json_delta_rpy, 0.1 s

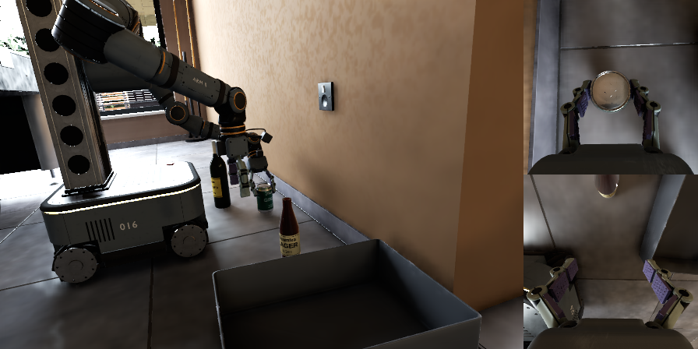R 307 -369 255, 0 0 -100, 0 -100 0, 106. L 488 19 108, -2 -61 -80, -100 2 1, 64. Camera 146 -1145 508, 27 93 -26, 95 -30 -9

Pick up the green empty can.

{"left": {"position": {"x": 0.1, "y": -0.4, "z": -3.8}, "grip": 0.57}}
